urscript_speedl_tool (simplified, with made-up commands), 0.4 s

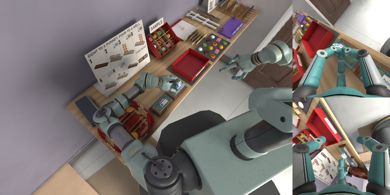R 492 669 613, -32 88 35, -30 25 -92, 89, tips 0 -53 147, 45 26 147, -46 26 146. L 218 783 583, 76 56 32, 34 7 -94, 0, tips 0 8 145, 5 -3 144, -6 -3 145. Base. Camera 873, 4 85 53, 100 -5 0

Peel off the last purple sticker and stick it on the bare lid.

right: speedl(in_tool([0.000, 0.000, 0.000, 0.00, 0.00, 0.00]), a=5)
right: rq_move(94)
right: set_thumb([0.000, 0.000, 0.000])
right: set_index([0.000, 0.000, 0.000])
right: set_middle([0.000, 0.000, 0.000])
left: speedl(in_tool([-0.003, -0.001, 0.005, 0.00, 0.00, 0.00]), a=5)
left: rq_move(255)
left: set_thumb([0.000, 0.000, 0.000])
left: set_index([0.000, 0.000, 0.000])
left: set_middle([0.000, 0.000, 0.000])
set_base([0.000, 0.000, 0.000])
